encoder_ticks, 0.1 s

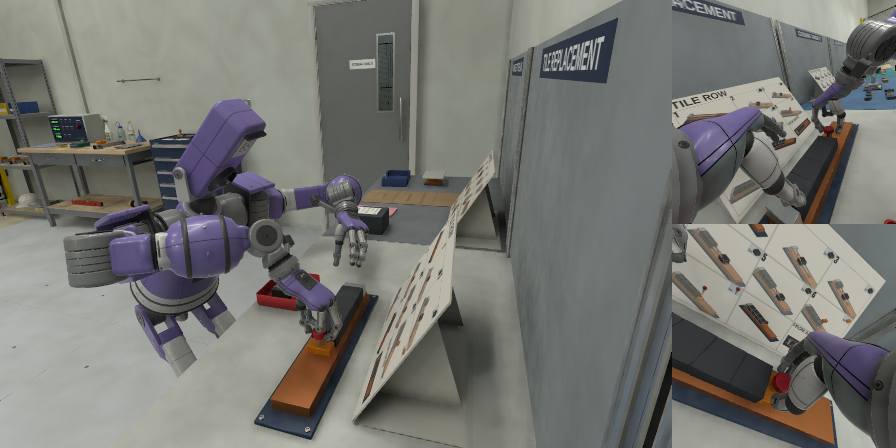R joints 146 34 -103 101 76 -64 58, 596 -57 79, 0 -1 -100, 97 25 -1, 32, tips 15 23 124, 24 70 125, 7 71 125, -10 41 63. L joints 112 73 -63 128 78 -43 46, 514 136 138, 20 -50 -85, -88 29 -38, 86, tips 15 4 124, 24 -97 126, 7 -97 125, -10 -40 66. Torso joints 289. Base. Camera 1081 -535 561, -62 70 -35, 76 65 -5
3710,2433,872,3193,2914,1323,2705,32,15,23,124,24,70,125,7,71,125,-10,41,63,3327,2883,1334,3499,2931,1557,2568,86,15,4,124,24,-97,126,7,-97,125,-10,-40,66,289,0,0,2048

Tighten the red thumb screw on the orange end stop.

3657,2475,926,3132,3077,1415,2292,32,15,23,124,23,71,125,7,70,125,-10,41,66,3328,2882,1334,3499,2931,1556,2568,86,15,4,125,24,-97,126,7,-98,125,-10,-41,65,288,0,0,2048
